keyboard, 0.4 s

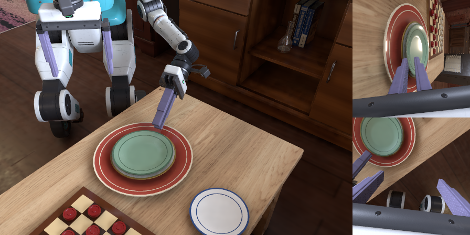R -236 437 697, 0 100 0, -99 0 -11, 128. L -50 628 706, -35 48 -81, -19 -88 -44, 15. Camera 1115, 0 65 76, 100 -1 0

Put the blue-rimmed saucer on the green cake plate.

L> d6 r7 w12 i1
